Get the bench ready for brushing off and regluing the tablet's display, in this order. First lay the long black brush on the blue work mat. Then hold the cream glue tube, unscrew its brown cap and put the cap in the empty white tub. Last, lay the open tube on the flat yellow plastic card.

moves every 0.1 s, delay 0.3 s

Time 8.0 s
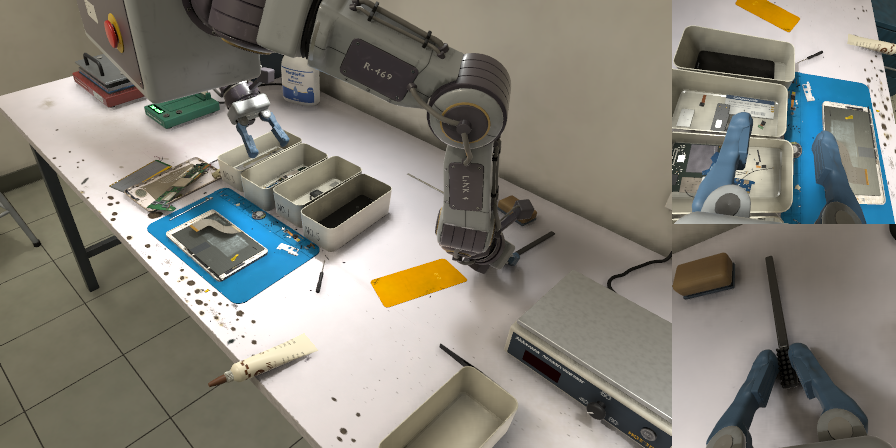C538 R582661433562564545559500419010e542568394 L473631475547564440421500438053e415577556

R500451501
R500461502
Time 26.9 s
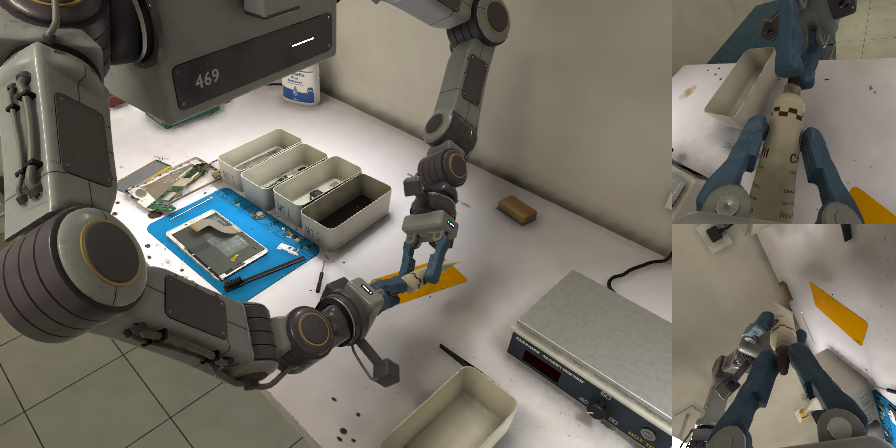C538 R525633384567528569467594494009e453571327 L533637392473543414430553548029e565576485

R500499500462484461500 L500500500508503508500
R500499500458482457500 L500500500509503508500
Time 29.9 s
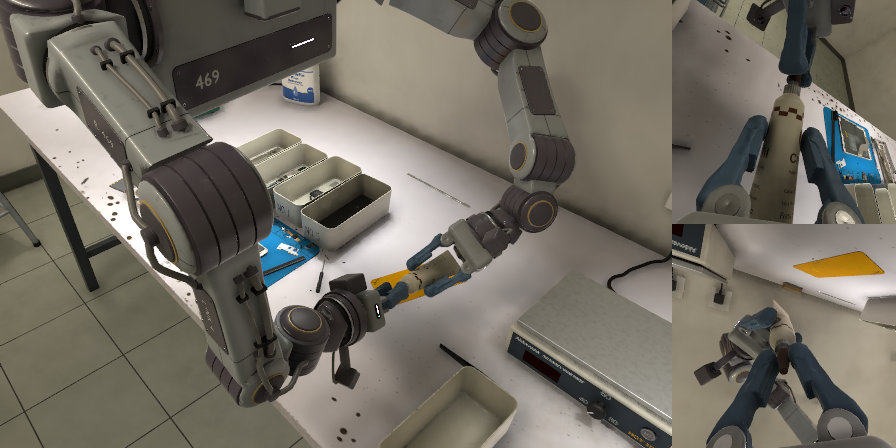C538 R525633384567528569431558544009e478563337 L533636392416544469448452571029e569570455

L499500500
hold
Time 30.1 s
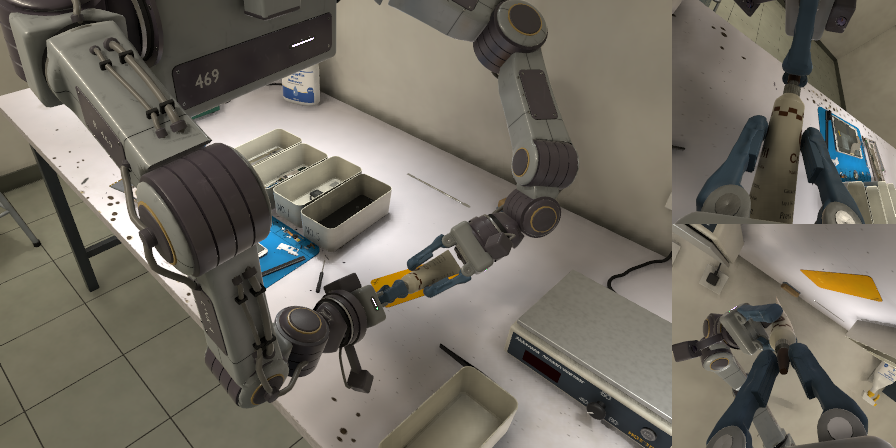C538 R525633383567527569440574530009e478563337 L533636392414543471451448570029e569570452

hold
R493497493 L502501502
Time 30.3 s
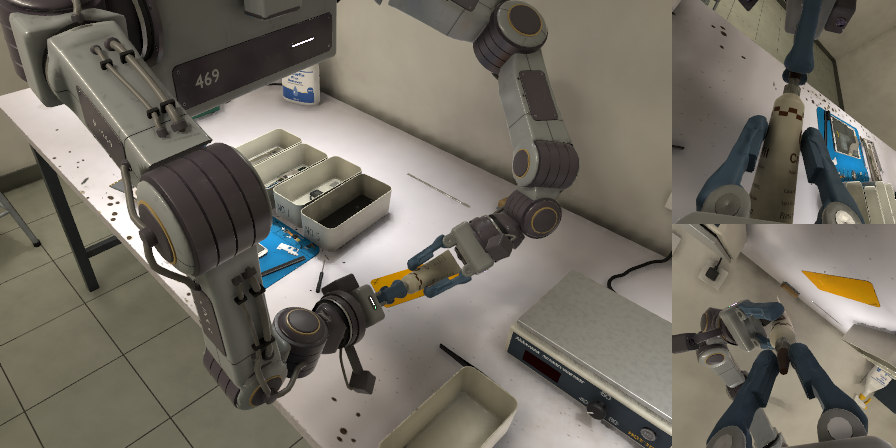C538 R524632383567527569441576528009e478563337 L533636392414542471451448570029e569570452

R487495486500500501500e490493489 L503501503
R483493479502501504500e483489483 L504502504
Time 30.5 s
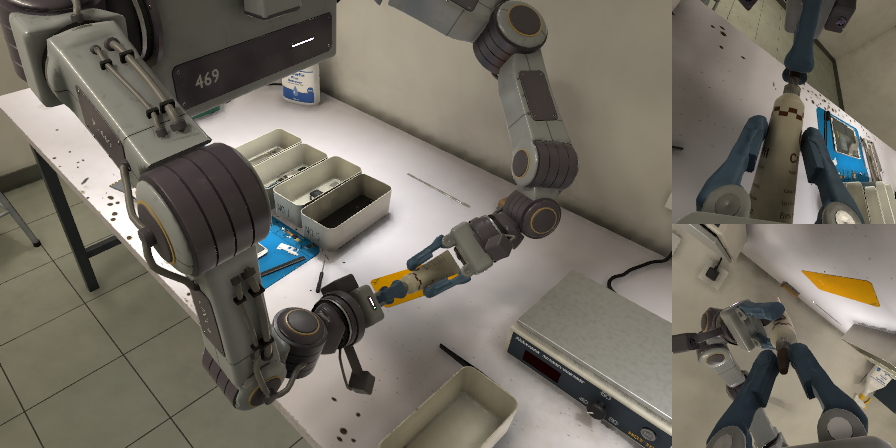C538 R524632383567527569441576528009e478563337 L533637392414542471451448570029e569570452

R484493477505503509500e483486483 L504502504
R492496478509507518500 L505502505500501500500
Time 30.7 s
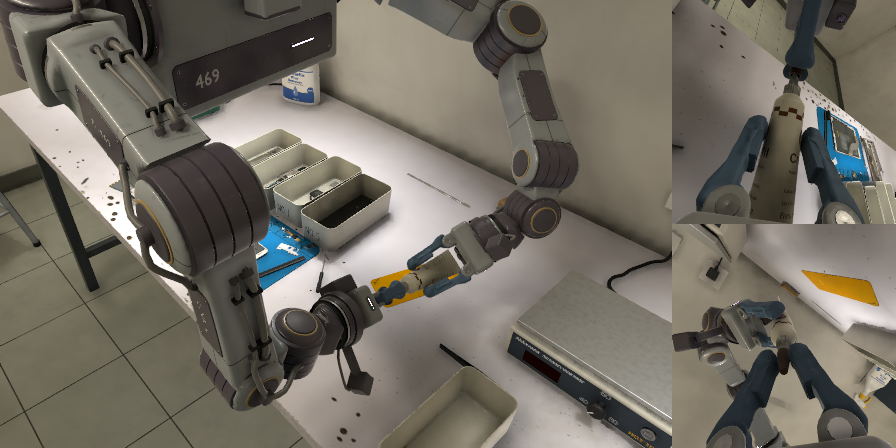C538 R522632381567528569441575528009e476562336 L534637393414542471451448570029e569570453

R502500480513510526500 L505503507499501499500
R509503483516513531500 L505505510497502497500
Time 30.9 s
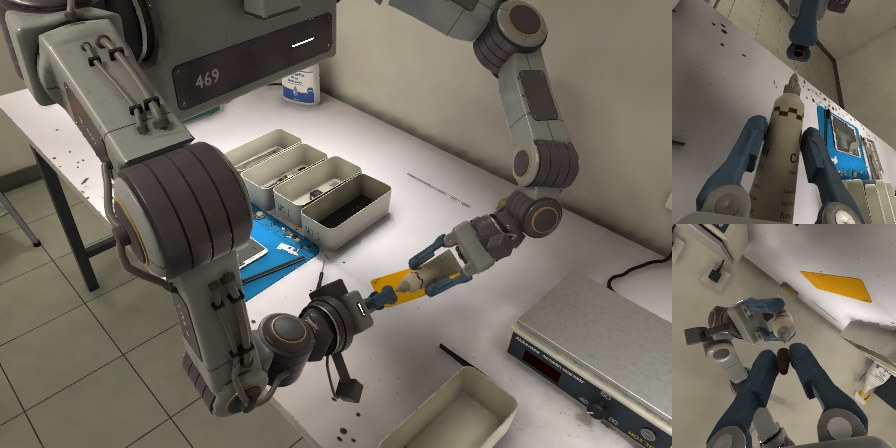C538 R520631378567528568439573529009e475561334 L534637393414542471451448570029e569570453

R511503484517515532500 L503507513495502495500
R512503485516516532500 L502508514493502493500
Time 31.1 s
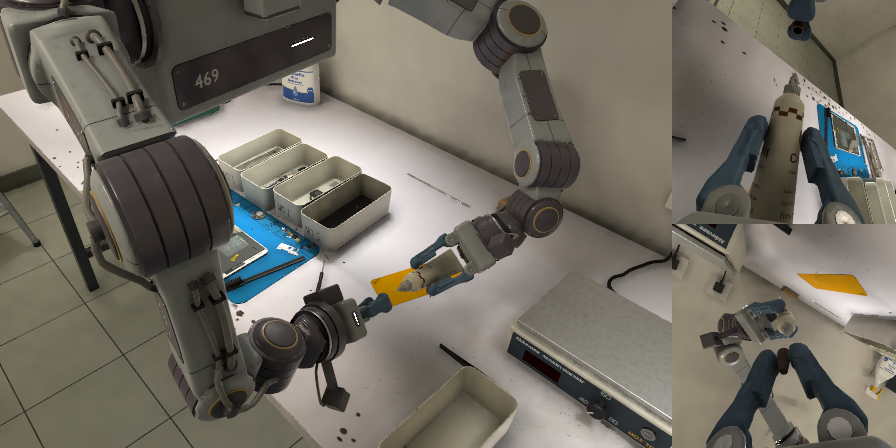C538 R518630374567532567432564537009e472558331 L535637394414542471451448570029e569570453

R512504484516517532500 L500508514493503492500
R512504484516519532500 L501508515493503492500
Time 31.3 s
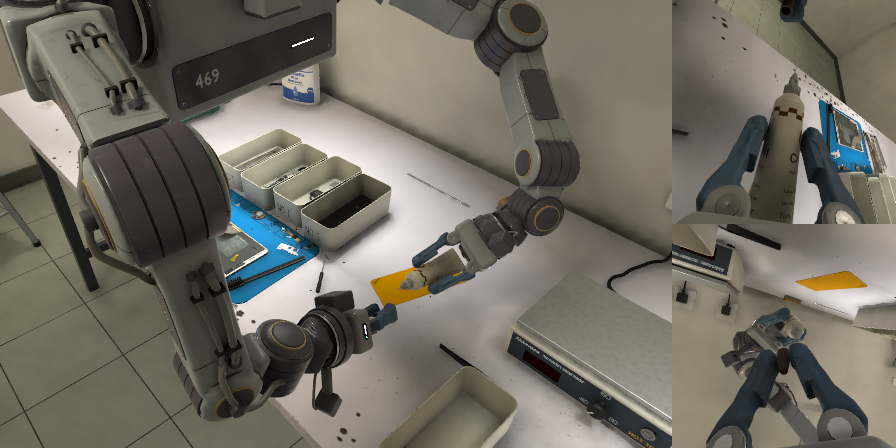C538 R520631371565538566425545548009e472555330 L536638396415543471451451572029e569570454

R512504484515520532500 L501509515493504492500
R511503485515521531500 L501509515493504493500
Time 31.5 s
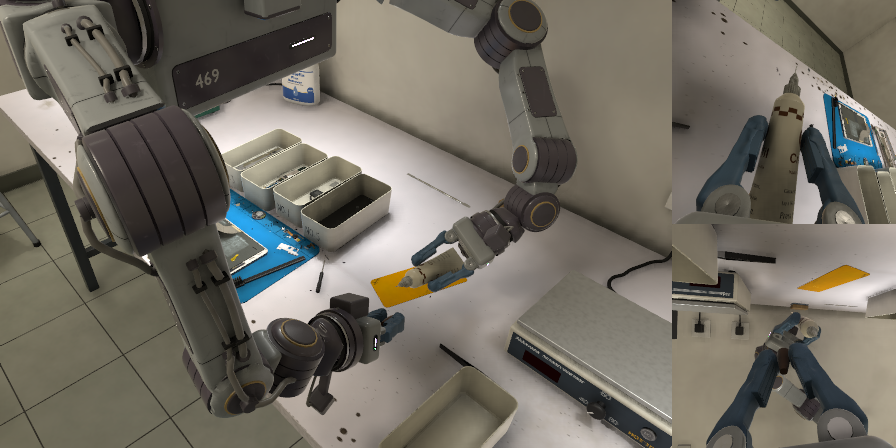C538 R522631368563544563423524559009e472552330 L536640398416546470450456574029e570570456

R512503485514522530500 L501509515493504493500
R512503484514523529500 L501509515493504492500
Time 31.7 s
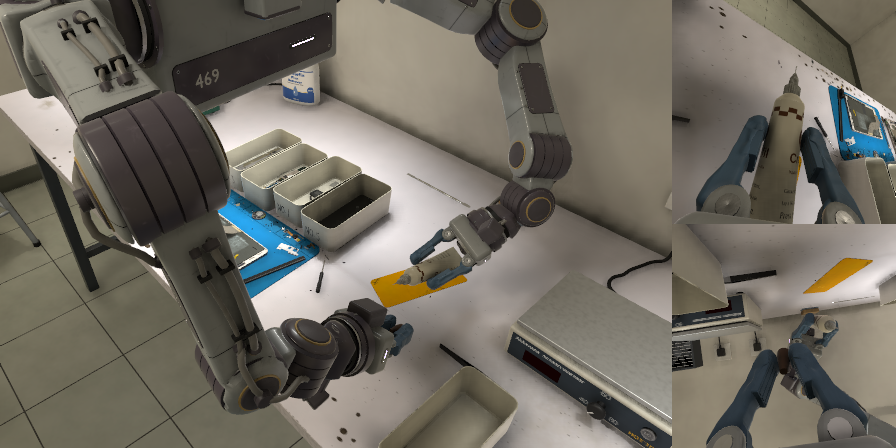C538 R524632365561551561428503570009e473549330 L536641401418549470449462577029e570569459

R512503484513524529500 L500509515493504492500
R511503485513525529500 L501509515493504492500
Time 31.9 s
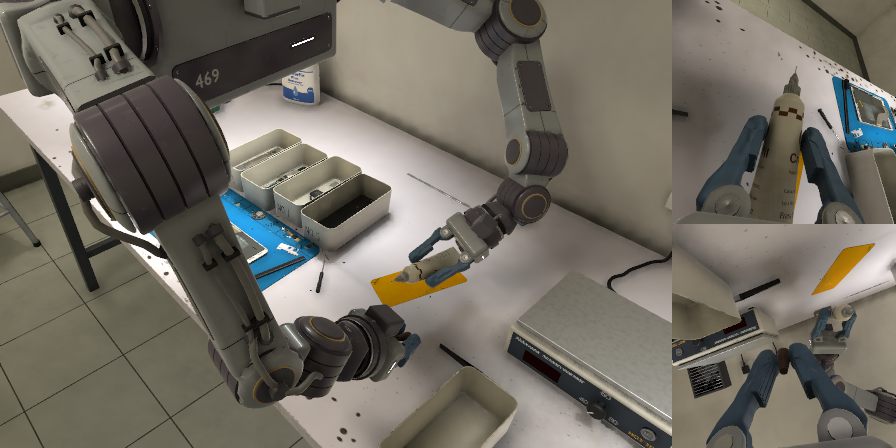C538 R526633363558557558439483577009e473547330 L536643404419551470450468580029e571569461

R511503485512526528500 L501509515493504492500e500501515
R511504484511527527500 L501509516493504492500
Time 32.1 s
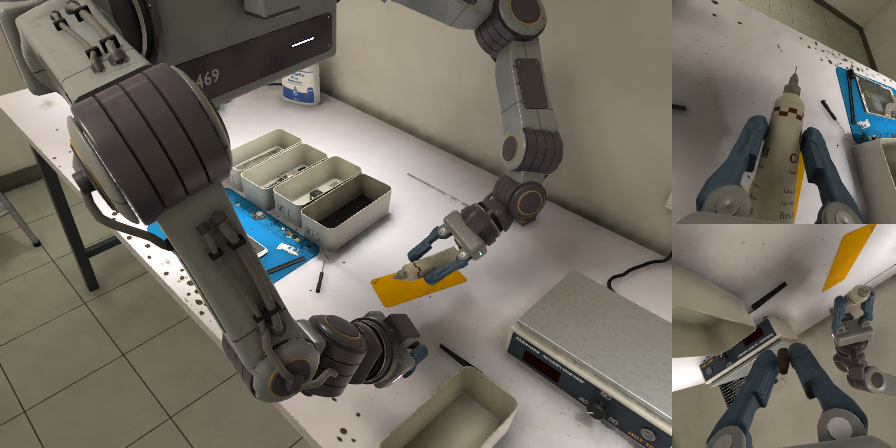C538 R529633360556562555455467583009e473545330 L536645407421554470450474583029e571568463

R512504484510528526500 L501509516494504492500
R512504485510529526500 L500508515494504493500
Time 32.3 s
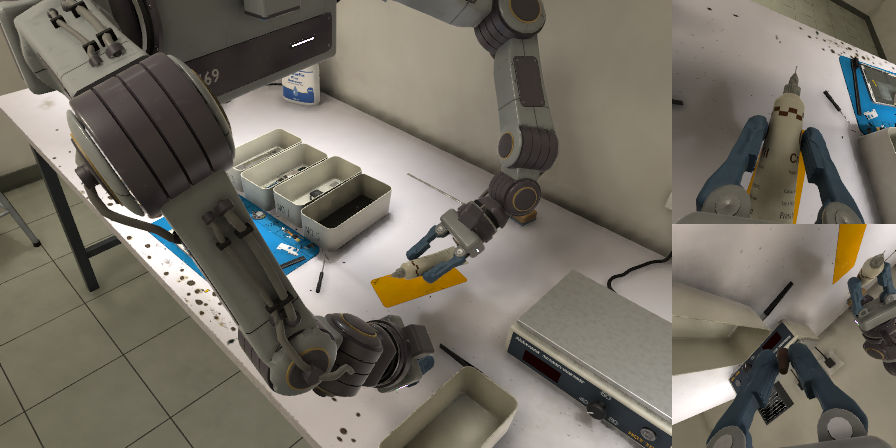C538 R531634357552568552476453585009e474543330 L536646409423556469451480585029e572568465

R512505485509530525500 L501507513495504493500
R511507485508530523500 L501506511496504494500
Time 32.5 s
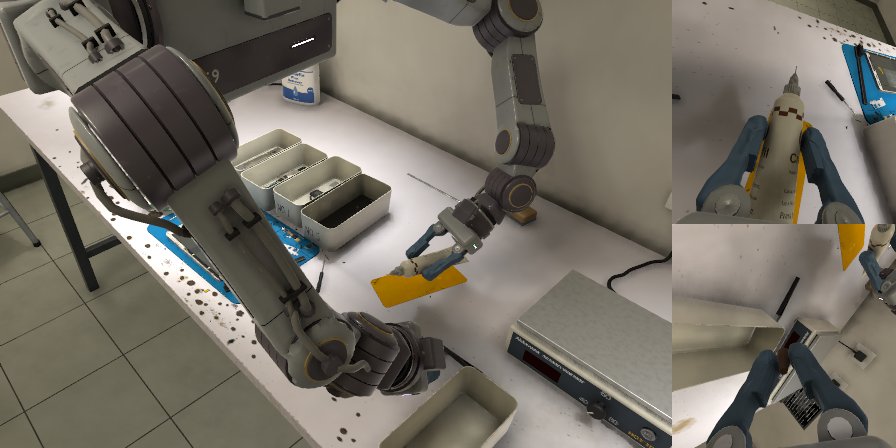C538 R533635354549572548498445584009e474542331 L536648412426559468452486587029e571568468

R510510486507529521500 L501506510496504495500
R507514489505522516500 L500505508497503496500
